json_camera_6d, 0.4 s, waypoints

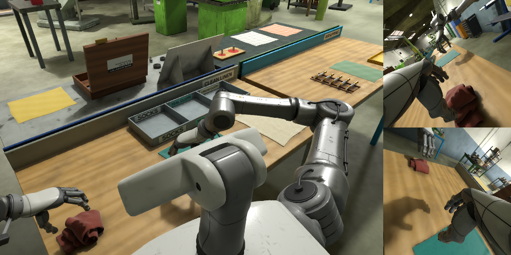R -15 126 936, 2 82 58, -98 -11 19, 59, tips 12 13 134, 25 88 136, 7 88 135, -12 89 131. L -352 262 785, 23 67 71, -71 61 -35, 84, tips 11 -1 133, 25 -101 135, 7 -101 135, -12 -102 131. Base. Camera 755, -1 -82 -58
{"right": {"position": [-0.015, 0.126, 0.936], "rotation": [-0.219, 0.565, -0.796, -0.976, -0.113, 0.188], "gripper": 0.059, "thumb": [0.012, 0.013, 0.134], "index": [0.025, 0.088, 0.136], "middle": [0.007, 0.088, 0.135], "ring": [-0.012, 0.089, 0.131]}, "left": {"position": [-0.352, 0.262, 0.785], "rotation": [0.666, 0.422, -0.615, -0.710, 0.611, -0.350], "gripper": 0.084, "thumb": [0.011, -0.001, 0.133], "index": [0.025, -0.101, 0.135], "middle": [0.007, -0.101, 0.135], "ring": [-0.012, -0.102, 0.131]}, "base": [0.000, 0.000, 0.000]}

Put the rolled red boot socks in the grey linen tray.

{"right": {"position": [-0.015, 0.126, 0.936], "rotation": [-0.219, 0.564, -0.797, -0.976, -0.114, 0.187], "gripper": 0.059, "thumb": [0.012, 0.013, 0.134], "index": [0.025, 0.088, 0.136], "middle": [0.006, 0.089, 0.135], "ring": [-0.011, 0.089, 0.131]}, "left": {"position": [-0.316, 0.238, 0.806], "rotation": [0.636, 0.437, -0.636, -0.770, 0.310, -0.557], "gripper": 0.085, "thumb": [0.011, -0.001, 0.133], "index": [0.025, -0.102, 0.135], "middle": [0.007, -0.101, 0.135], "ring": [-0.012, -0.102, 0.131]}, "base": [0.000, 0.000, 0.000]}
